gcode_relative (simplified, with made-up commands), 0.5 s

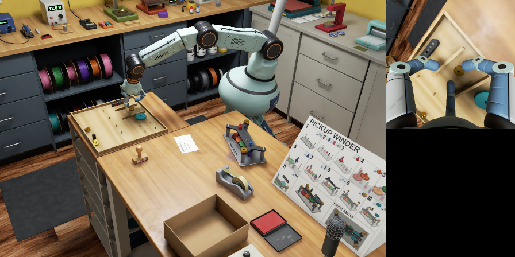R -554 -501 849, -33 14 -93, 91 -22 -35, 47, tips 0 -31 133, 27 15 133, -28 16 133. Base. Camera 532 -1816 1824, -40 73 -56, 87 49 1

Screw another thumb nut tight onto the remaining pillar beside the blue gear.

G91 G1 X7.3 Y-3.0 Z5.0 A-1.1 B-8.4 C17.3 S52.4
M100 (thumb) 0.0 -3.4 3.1
M100 (index) 2.5 1.5 3.4
M100 (middle) -2.8 1.9 3.2
